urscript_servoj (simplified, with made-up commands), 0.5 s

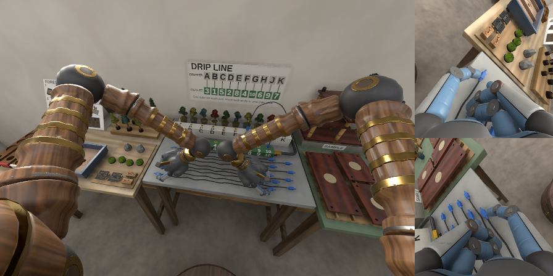R joints 14 103 -128 112 92 -96 2, 540 -196 42, -1 -71 -70, -1 70 -71, 0, tips 0 33 125, 22 0 179, 0 -29 67, -23 0 178. L joints 30 103 -126 120 82 -98 -2, 535 311 49, -1 72 -70, 1 70 72, 0, tips 0 -33 124, 23 0 179, 0 28 67, -23 0 179. Torso joints 230. Base. Camera 119 14 700, 72 12 -68, 16 -99 0
right: servoj([0.2452, 1.8043, -2.2279, 1.9517, 1.6118, -1.6678, 0.0398])
right: rq_move(255)
right: set_thumb([0.000, 0.033, 0.125])
right: set_index([0.022, 0.000, 0.179])
right: set_middle([0.000, -0.029, 0.067])
right: set_ring([-0.023, 0.000, 0.178])
left: servoj([0.5181, 1.7960, -2.2006, 2.0892, 1.4350, -1.7174, -0.0315])
left: rq_move(255)
left: set_thumb([0.000, -0.033, 0.124])
left: set_index([0.023, 0.000, 0.179])
left: set_middle([0.000, 0.028, 0.067])
left: set_ring([-0.023, 0.000, 0.179])
set_torso([0.230])
set_base([0.000, 0.000, 0.0000])

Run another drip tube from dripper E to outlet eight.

right: servoj([0.2856, 1.7706, -2.2418, 1.9599, 1.6099, -1.6574, 0.1014])
right: set_thumb([0.000, 0.034, 0.121])
right: set_index([0.023, 0.001, 0.178])
right: set_middle([0.001, 0.008, 0.026])
right: set_ring([-0.022, 0.000, 0.178])
left: servoj([0.5348, 1.7807, -2.2202, 2.0722, 1.4054, -1.7014, -0.0473])
left: set_thumb([0.000, -0.034, 0.121])
left: set_middle([0.001, -0.008, 0.026])
left: set_ring([-0.023, 0.000, 0.178])
set_base([0.000, 0.000, 0.0003])
